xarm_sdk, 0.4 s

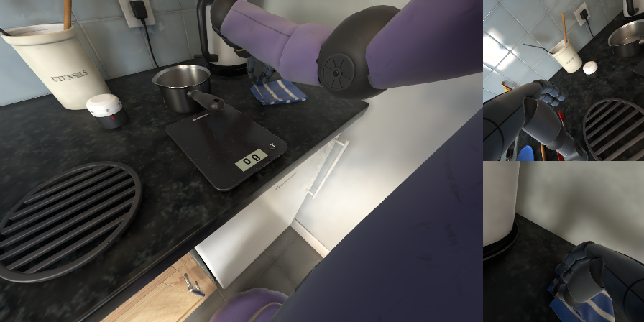R 587 -443 23, 12 -13 -98, -25 -96 10, 14, tips 17 25 105, 26 55 106, 7 55 106. L 456 104 183, 0 0 -100, -100 0 0, 83, tips 17 11 104, 26 -92 107, 7 -92 107. Head -40 48. Camera 206 -51 248, 51 -43 -74, -64 -77 0
right.set_servo_cartesian([586.9, -443.1, 22.7, 174.4, -8.2, -13.5])
right.set_gripper_position(145)
right.move_thumb(17.3, 25.2, 104.7)
right.move_index(26.3, 54.8, 105.9)
right.move_middle(7.2, 54.9, 105.9)
left.set_servo_cartesian([456.1, 104.0, 182.8, 179.9, 0.1, -90.0])
left.set_gripper_position(850)
left.move_thumb(16.8, 10.8, 104.2)
left.move_index(26.3, -91.8, 106.6)
left.move_middle(7.2, -91.8, 106.6)
head.move(-39.9, 47.9)

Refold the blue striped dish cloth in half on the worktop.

right.set_servo_cartesian([587.9, -441.5, 23.1, 174.4, -8.3, -13.5])
right.set_gripper_position(47)
right.move_thumb(16.9, 28.9, 105.5)
right.move_index(26.3, 48.4, 106.6)
right.move_middle(7.2, 48.4, 106.6)
left.set_servo_cartesian([456.2, 104.0, 182.8, 179.9, 0.1, -90.0])
